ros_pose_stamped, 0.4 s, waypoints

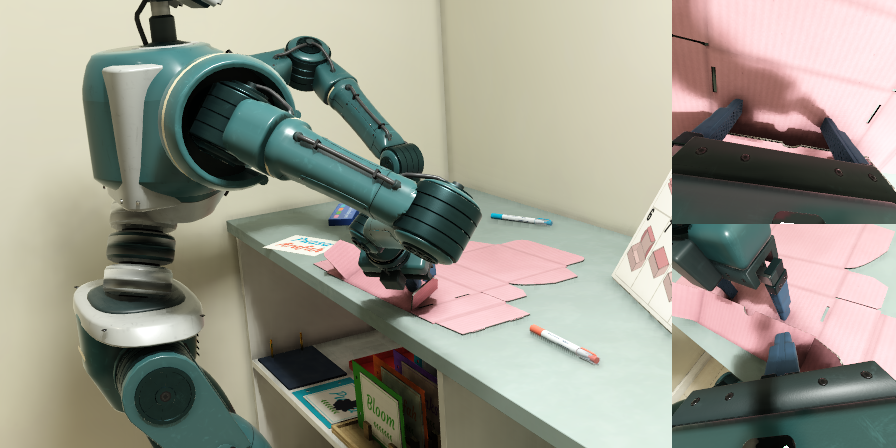R 378 -79 835, 55 49 -67, 67 -74 0, 0. L 421 16 815, 1 0 -100, 7 -100 0, 110. Base. Camera -323 -1408 1338, 38 89 -25, 91 -41 -8
right_pose: {position: {x: 0.3783, y: -0.0786, z: 0.8353}, orientation: {x: -0.854, y: -0.327, z: -0.377, w: 0.143}}
right_gripper: {position: 0.0000}
left_pose: {position: {x: 0.4214, y: 0.0157, z: 0.8148}, orientation: {x: -0.999, y: -0.037, z: -0.005, w: 0.000}}
left_gripper: {position: 0.1099}
base: {forward: 0.0000, left: 0.0000, turn_left: 0.000}

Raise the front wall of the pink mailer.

right_pose: {position: {x: 0.3831, y: -0.0789, z: 0.8246}, orientation: {x: -0.858, y: -0.323, z: -0.374, w: 0.141}}
right_gripper: {position: 0.0005}
left_pose: {position: {x: 0.4199, y: 0.0162, z: 0.8049}, orientation: {x: -0.999, y: -0.034, z: 0.000, w: 0.000}}
left_gripper: {position: 0.1100}
base: {forward: -0.0002, left: -0.0001, turn_left: 0.000}
